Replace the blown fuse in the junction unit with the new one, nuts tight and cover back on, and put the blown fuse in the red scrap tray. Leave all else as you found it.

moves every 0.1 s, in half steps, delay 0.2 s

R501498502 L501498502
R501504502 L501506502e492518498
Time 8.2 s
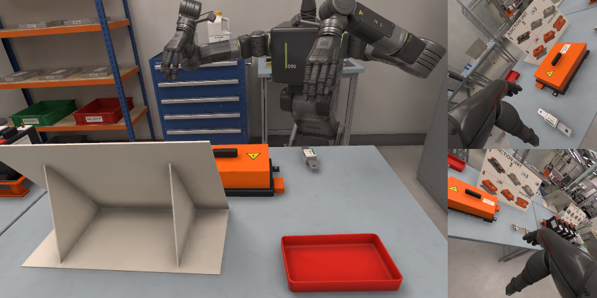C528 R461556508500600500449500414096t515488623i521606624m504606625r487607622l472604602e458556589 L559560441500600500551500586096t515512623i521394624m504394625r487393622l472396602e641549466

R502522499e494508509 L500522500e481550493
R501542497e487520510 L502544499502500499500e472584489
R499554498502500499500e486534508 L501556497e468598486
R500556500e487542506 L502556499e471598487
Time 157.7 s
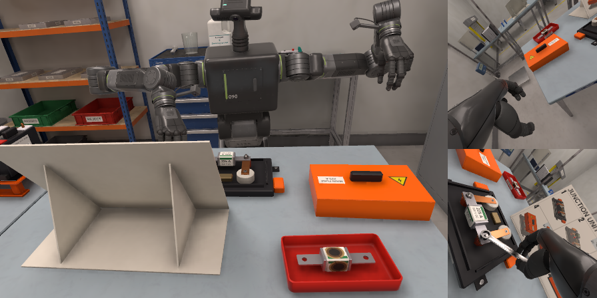C528 R462595424488598485545492411009t515537623i523561624m506561625r490543556l478542551e392555498 L624568474500600500501500600058t515490624i524417625m507417625r490459566l479461559e652570552

R494502499
R493502497502500498500
R491504496501500496500
R491510498504500491500
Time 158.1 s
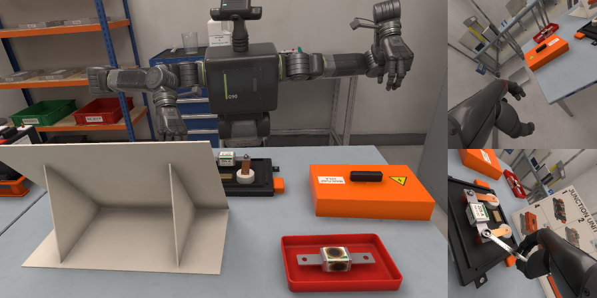C528 R461596425485598484545493411009t515537623i523561624m506561625r490543556l478542551e392555498 L624568474500600500501500600058t515490624i524417625m507417625r490459566l479461559e652570552

R491514498506500487500
R494512499506500487500
R496508499504500489500
R500506500503500493500
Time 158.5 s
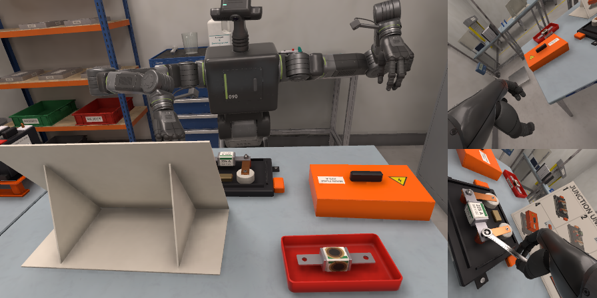C528 R461598424490599487545493411009t515537623i523560624m506561625r490543556l478542551e391557499 L624568475500600500501500600058t515490624i524417625m507417625r490459566l479461559e652570552

R500506500501500496500
R498506500501500496500e497498505
R495506503503500493500
R495502503502500491500
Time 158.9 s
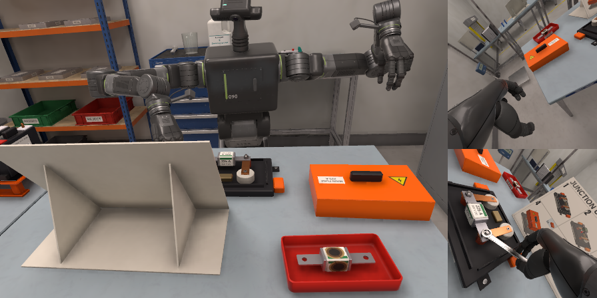C528 R461600424496599489544492411009t515537623i523560624m506561625r490543556l478542551e390558500 L624568474500600500501500600058t515490624i524417625m507417625r490459566l479461559e652570552

R496502501503500493500
R498500498501500496500
hold
hold
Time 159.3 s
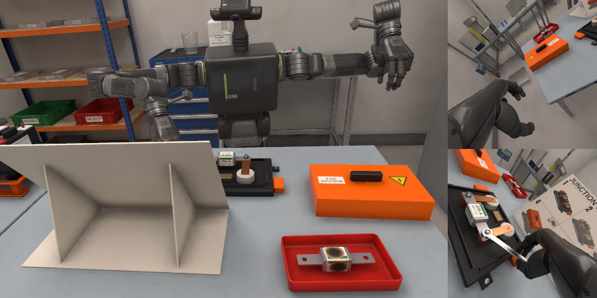C528 R460601424500600491544492411009t515537623i523561624m506561625r490543556l478542551e389558502 L624568474500600500501500600058t515490624i524417625m507417625r490459566l479461559e652570552

hold
R498498502
hold
R497498505500506500500
R494498511500514500500
R493498524498524498500
R489498535496534499500
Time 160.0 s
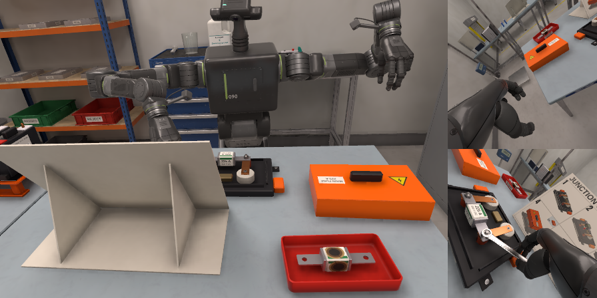C528 R460601424501600491544492410009t515537623i523560624m506561625r490543556l478542551e389559502 L624568474500600500501500600058t515490624i524417625m507417625r490459566l479461559e652570552

R489500539496540499500
R493500538496542499500
R497500537498542500500
R499498537498540500500
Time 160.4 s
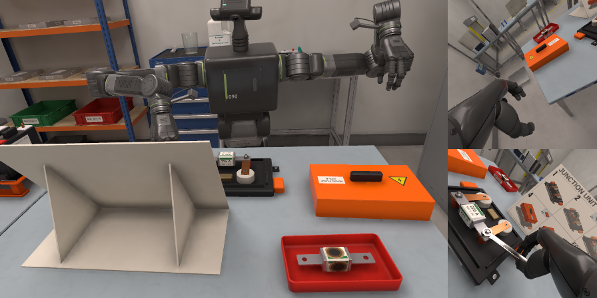C528 R459601430500599489523489403009t515537623i523561624m506561625r490543556l478542551e388559504 L624568474500600500501500600058t515490624i524417625m507417625r490459566l479461559e652570552

R502498538498540500500
R505500538498540500500
R507500537500542500500e528482464
R509498537500542500500t500514495m499490495
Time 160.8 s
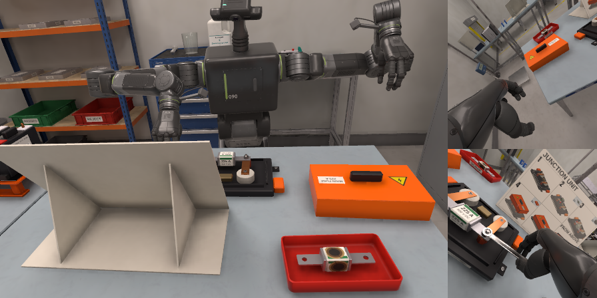C528 R459601436497599487496487401009t515537623i523561625m506561625r490543556l478542551e389558502 L624568474500600500501500600058t515490624i524417625m507417625r490459566l479461559e652570552

R514498538500540502500
R515500536500540502500
R519500535498540502500e551478447
R521500535498542500500e559462449
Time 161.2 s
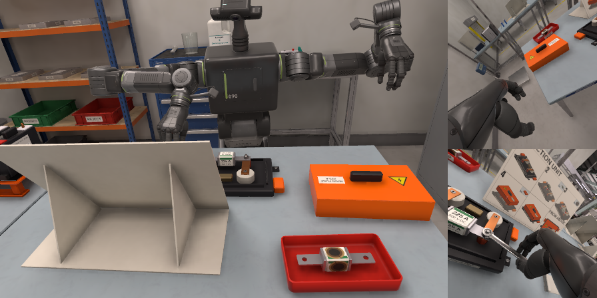C528 R460601443493599488468486406009t515537623i523561625m506561625r490543556l478542551e395555495 L624568474500600500501500600058t515490624i524417625m507417625r490459566l479461559e652570552

R523500534500542502500e566448452
R525500532500540502500e573444457
R528500529500540502500t500512496i499489497e578442460
R530500529500540502500e579440468
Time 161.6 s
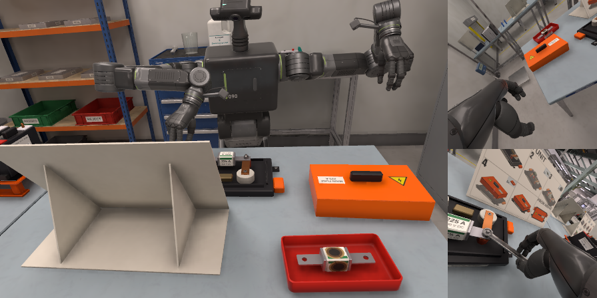C528 R464601449489599489444485419009t515538622i523562625m506562625r490543556l478542551e405549485 L624568474500600500501500600058t515490624i524417625m507417625r490459566l479461559e652570552

R534500526502542502500e586436473
R535502524502542502500e586440479
R537498521502540500500e587444487
R539500521500540500500e586448491
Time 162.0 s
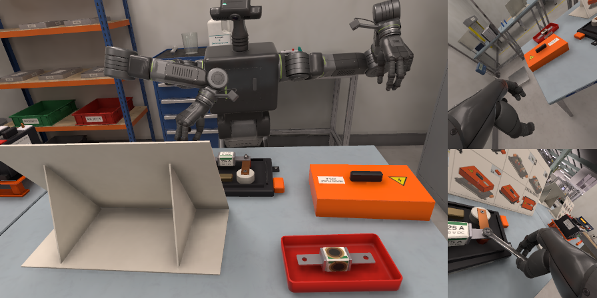C528 R469602453485598491424483438009t515539622i524563625m506563625r490543556l478542551e420538479 L624569474500600500501500600058t515490624i524417625m507417625r490459566l479461559e652570552

R540500517500540500500t500510497i498487496m500486494e589450497
R542502514502542500500e590450502
R545500511502542500500e586462503
R547500509502542500500e575482497
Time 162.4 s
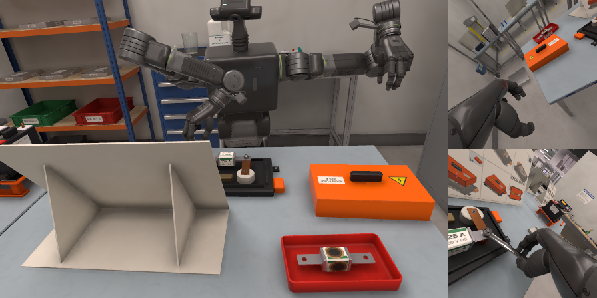C528 R474601456482598495410481461009t515540622i524563626m506564626r490543556l478542551e436527477 L624568474500600500501500600058t515490624i524417625m507417625r490459566l479461559e652570552

R548502505502540498500
R547502501502540498500
R549502498502540498500t502512495i497488496m499487495
R550502494500540498500t502511495m499486494
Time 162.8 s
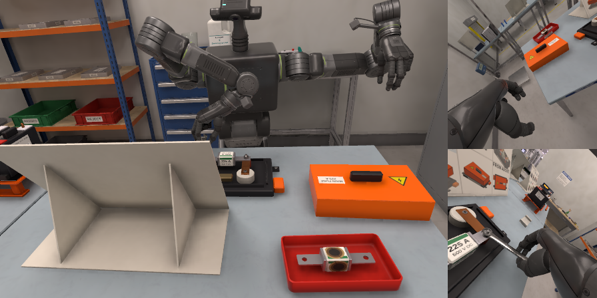C528 R481601458479598500403480488009t515541622i525564626m507565626r490543556l478542551e450523476 L624568474500600500501500600058t515490624i524417625m507417625r490459566l479461559e652570552

R549502490500542498500
R545502489502540498500t502509496i498485495m499484493
R535502491502526498500t501507497
Rt502507496i498484495m499483493
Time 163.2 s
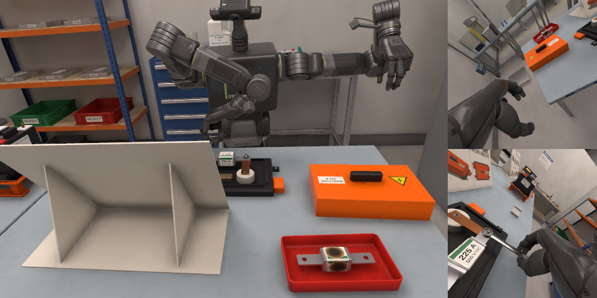C528 R488602457479598506404478515009t515544621i524567627m506568627r490543556l478542551e458527474 L624568475500600500501500600058t515490624i524417625m507417625r490459566l479461559e652570552

hold
hold
Rt501507497
R510500500500496498500
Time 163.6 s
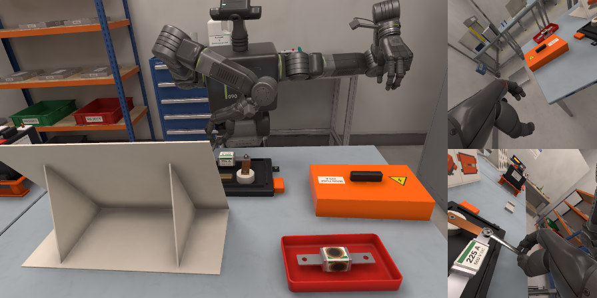C528 R490602456479597509406477526008t516545620i524568626m506569627r490543556l478542551e462529472 L624568475500600500501500600058t515490624i524417625m507417625r490459566l479461559e652570552

R506500501502490502500
R503500504502488500500
R498498502501492494500t501508497i498485496
R493496504497494486500m500485495
R491496504497494484500t501510496i498486496m500486495
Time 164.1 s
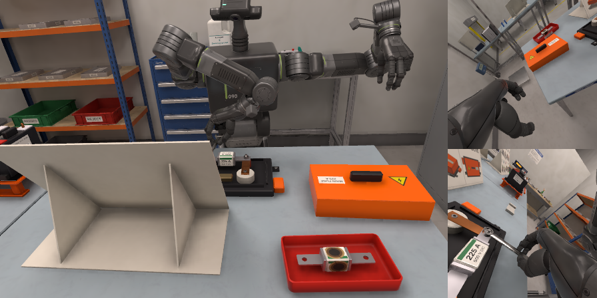C528 R490602457476597508405475521008t516544620i524567626m506567627r490543556l478542551e462528473 L624568475500600500501500600058t515490624i524417625m507417625r490459566l479461559e652570552

R491496504498492488500t501512495i498488496m500488495
R491498504501492494500
R493498504501492496500t501515494i499490497m500490496
hold
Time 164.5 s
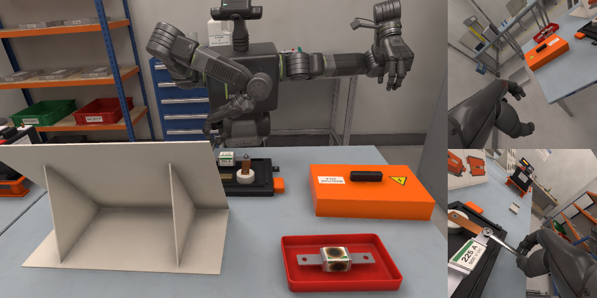C528 R489601457483598505403482518009t516541622i524564626m506564626r490543556l478542551e456526474 L624569475500600500501500600058t515490624i524417625m507417625r490459566l479461559e652570552

hold
hold
hold
Rt501516493i498491497m499491497
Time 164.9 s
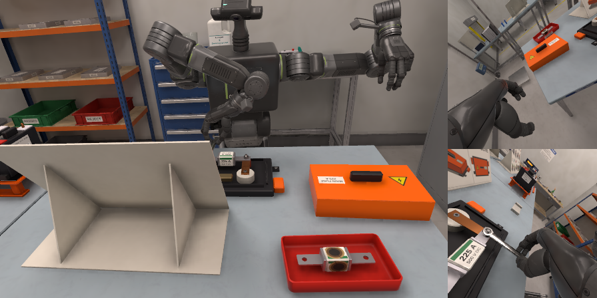C528 R488601457485599505402484514009t516540622i524564626m507564626r490543556l478542551e454526474 L624568474500600500501500600058t515490624i524417625m507417625r490459566l479461559e652570552

hold
R496498503
hold
R497498505
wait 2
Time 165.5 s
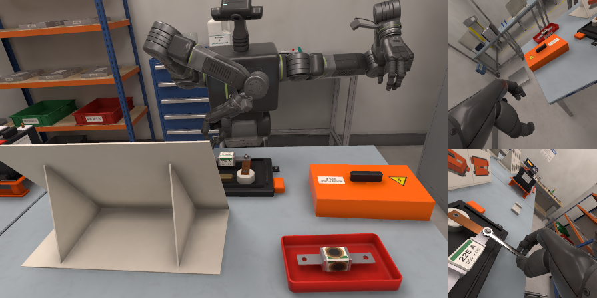C528 R488601457485599505402484514009t516541622i524564626m507565626r490543556l478542551e454526474 L624569474500600500501500600058t515490624i524417625m507417625r490459566l479461559e652570552

R497498505492500502500
R497498505484500503500
R499498504480500504500e512482510
R499498504482502502500
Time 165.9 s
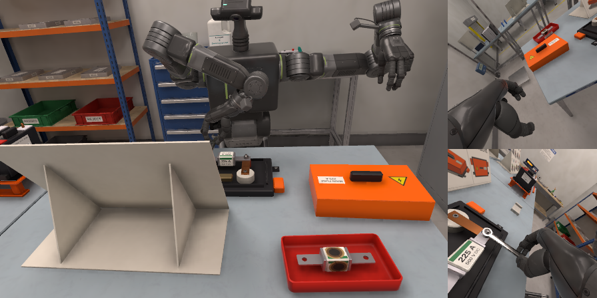C528 R488601457485599504402484514008t516541622i524564626m507565626r490543556l478542551e454526474 L624569474500600500501500600058t515490624i524417625m507417625r490459566l479461559e652570552

R499498504486502501500
R497500505492500502500t501503499i499492498m499493497
R496500503496500501500
R494498499t499485506i501500501m500502502r500497510l501497509
